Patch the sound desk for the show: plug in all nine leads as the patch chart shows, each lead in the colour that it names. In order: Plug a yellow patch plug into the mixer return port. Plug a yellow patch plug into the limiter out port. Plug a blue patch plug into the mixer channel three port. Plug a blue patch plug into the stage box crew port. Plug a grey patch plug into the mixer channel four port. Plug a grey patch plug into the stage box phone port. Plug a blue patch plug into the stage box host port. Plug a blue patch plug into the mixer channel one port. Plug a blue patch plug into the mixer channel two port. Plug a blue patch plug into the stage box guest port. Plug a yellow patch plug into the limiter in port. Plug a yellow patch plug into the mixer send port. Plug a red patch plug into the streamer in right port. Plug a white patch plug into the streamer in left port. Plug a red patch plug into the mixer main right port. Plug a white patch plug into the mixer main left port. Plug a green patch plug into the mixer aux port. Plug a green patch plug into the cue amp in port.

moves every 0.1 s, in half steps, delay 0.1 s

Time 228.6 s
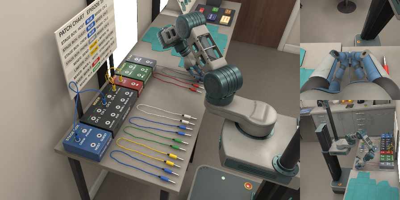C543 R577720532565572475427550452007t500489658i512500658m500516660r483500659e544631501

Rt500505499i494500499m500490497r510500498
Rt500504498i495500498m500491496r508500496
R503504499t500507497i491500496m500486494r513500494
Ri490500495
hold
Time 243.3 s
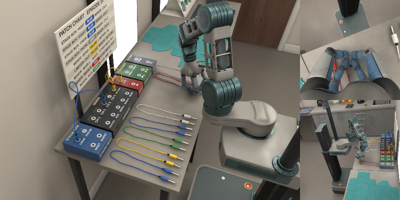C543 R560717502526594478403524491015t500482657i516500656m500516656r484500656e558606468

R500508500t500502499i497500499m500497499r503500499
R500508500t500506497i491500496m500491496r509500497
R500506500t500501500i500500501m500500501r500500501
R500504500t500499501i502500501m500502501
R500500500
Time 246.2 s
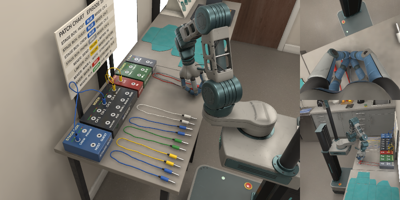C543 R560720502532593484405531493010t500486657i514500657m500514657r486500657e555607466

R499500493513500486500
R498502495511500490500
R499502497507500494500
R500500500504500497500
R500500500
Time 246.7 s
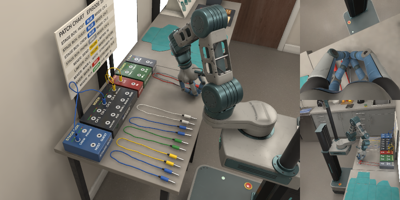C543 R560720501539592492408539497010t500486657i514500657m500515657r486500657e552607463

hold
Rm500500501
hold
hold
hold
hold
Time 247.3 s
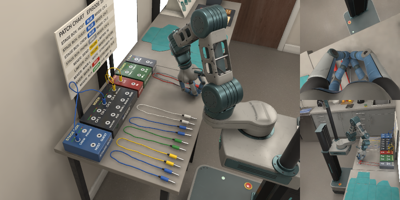C543 R560720501539592492408539497010t500486657i514500657m500514658r486500657e552607463

R500502500
Rm500500499
hold
hold
hold
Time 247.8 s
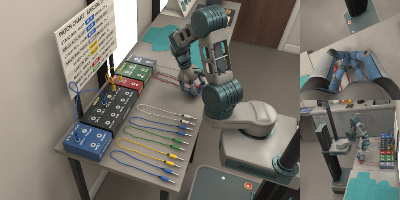C543 R560720501539592492408539497010t500486657i514500657m500514657r486500657e552607463

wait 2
R501502498
R504502497m500500501
R505500494
R505500489
R506502487
R509502486
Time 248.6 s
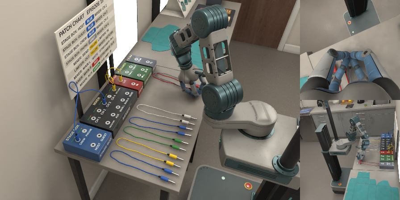C543 R561720500539592492408539497010t500486657i514500657m500514658r486500657e552607462

R509500486
R509500486
R507502486
R507502486r501500501
R509500486
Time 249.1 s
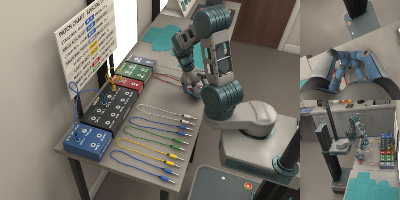C543 R563720496539592492408539497010t500486657i514500657m500514658r485500657e554605459

R509500486
R509502486
R506502487
Rm500500499r500500499
R502500496
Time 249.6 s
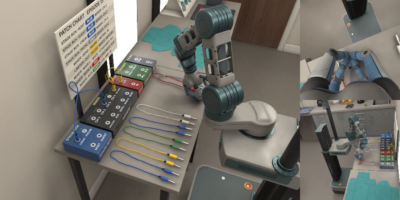C543 R565720492539592492408539497010t500486657i514500657m500514658r486500658e555604457

hold
hold
hold
hold
R500502500500498500500r501500499
R501502498500494500500
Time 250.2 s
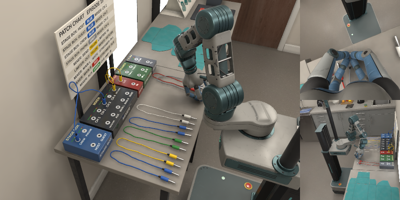C543 R565720492539592492408539497010t500486657i514500657m500515657r485500658e555604457

R500500496500488500500
R499500493500486500500
R500502491500486500500m500499500
R500502491500486500500m500499501
R499500493500486500500r501500500
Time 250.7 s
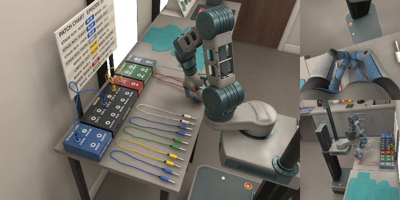C543 R565720491539592496409539488010t500486657i514500657m500515657r486500657e555604454

R499500493500488500500
R500502496498490499500
Rr501500500
Rm500499499
hold
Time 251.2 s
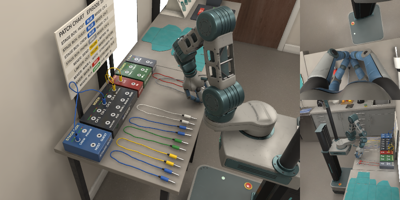C543 R565720490540592499410539479010t500486657i514500657m500515658r486500657e555603452

hold
R501498498t500499500i501500500m500501499r499500500
R501494498t500496500i504500500m500504499r497500500
R500494500496502498500r496500500
R499494502492504494500t500497500m500503500
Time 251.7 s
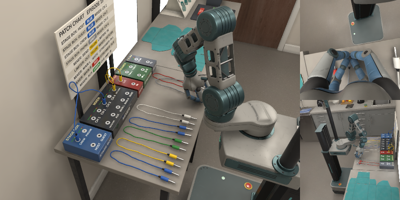C543 R565720489540592499410539479012t500484657i515500657m500515657r485500657e556603451

R497494505483506490500
R495496506475508486500t500499500i501500500r499500500
R493500510473508483500i501500500r499500500
R493500510473508483500t500499500i502500500m500502500r499500500
R492500512472510485500r499500500
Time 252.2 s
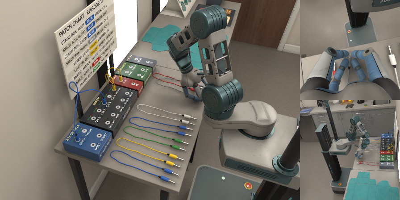C543 R564718490549585482413544476018t500481657i518500657m500518657r481500657e550607462

R491502514474510485500
R492502512479508488500
R494502508485504491500
R496500503491502496500
hold
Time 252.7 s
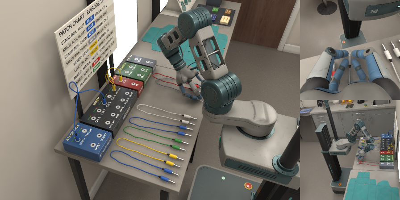C543 R562718493557573461418550473021t500480657i520500657m500520657r480500657e542616478

hold
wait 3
R502500501
hold
R502500501
hold
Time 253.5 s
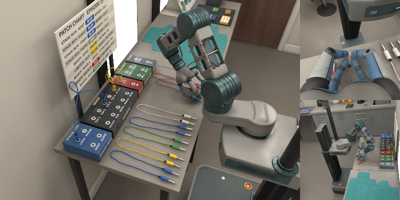C543 R562718493557572460418549472021t500480657i520500657m500520657r480500657e542617479

hold
Rr501500500
R500502500i499500500m500499500
R500504500i501500500m500500501
R499504502t500503499i495500498m500496499r505500498
R499504502t500502500i498500500m500498500r501500500
R499506502t500502499i496500499m500496498r504500498
Rt500500501i500500501m500500501r499500501
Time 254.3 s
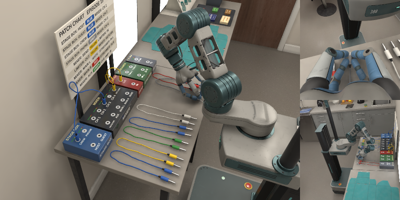C543 R562719493557572460418549472016t500482657i517500657m500518657r483500657e542618480

R500504500t500502499i498500499m500497499r503500499
R500504500t500505498i494500497m500493497r507500497
R500504500t500499500i501500501m500501501r499500501
R500504500m500503502r496500502
R500504500m500504502
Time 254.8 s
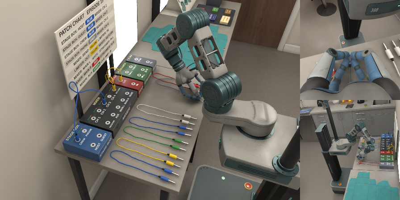C543 R562720493557572460418549472011t500485656i514500655m500515656r486500656e542618480

R500506500t500499501m500504502r495500502
Rm500504502r495500502
Rm500505502r495500502
R500500500r495500502
Rm500506503r495500502
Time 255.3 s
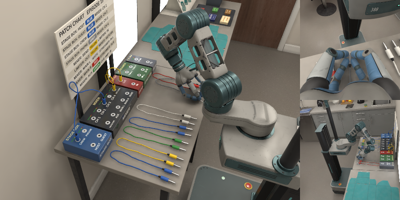C543 R562720493557572460418549472015t500482658i517500657m500516656r484500657e541618480

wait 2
Rr498500501
Rm500502501
R502502501t500505500i495500500m500499500r501500500
Rm500498499
Rt500506500i495500500
